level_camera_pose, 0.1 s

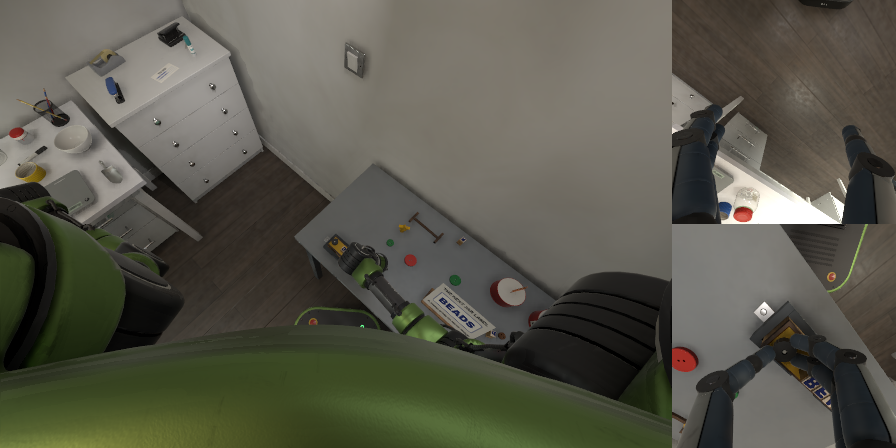R 124 963 216, 0 100 0, -99 0 -17, 15, tips 0 -18 144, 12 15 146, -12 13 145. L -720 767 216, 0 100 0, -8 0 -100, 126, tips 0 75 145, 12 -74 147, -12 -74 147. Base. Camera 1029, 0 92 39, 100 0 0
R531741304500600500401500483015t500500500i500500500m500500500 L320692304500600500492500400126t500500500i500500500m500500500 B500500500

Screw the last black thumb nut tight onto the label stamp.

R531740304500600500411500455015t500499500i500502500m500502500
